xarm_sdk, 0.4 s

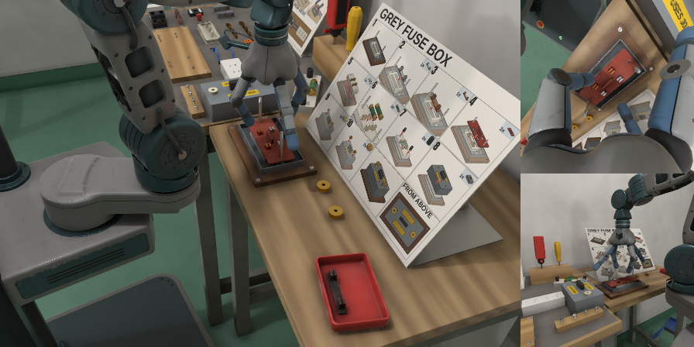R 437 -45 94, 0 0 -100, 98 -19 0, 63, tips 0 -42 158, 124 0 138, 0 41 158, -124 0 138. Base. Camera 29 -737 633, 37 66 -65, 87 -49 0
arm.set_servo_cartesian([436.5, -45.3, 93.9, 179.9, 0.0, 79.2])
arm.set_gripper_position(336)
arm.move_thumb(0.0, -41.7, 157.7)
arm.move_index(123.9, 0.0, 138.3)
arm.move_middle(0.0, 40.7, 157.6)
arm.move_ring(-123.9, 0.0, 138.0)
base.move(0.0, 0.0, 0.0)

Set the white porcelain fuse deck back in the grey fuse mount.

arm.set_servo_cartesian([486.1, -6.8, 128.9, 179.7, -0.1, 71.1])
arm.set_gripper_position(365)
arm.move_thumb(0.0, -43.6, 157.6)
arm.move_index(123.5, 0.0, 138.1)
arm.move_middle(0.0, 43.9, 157.4)
arm.move_ring(-123.2, 0.0, 138.5)
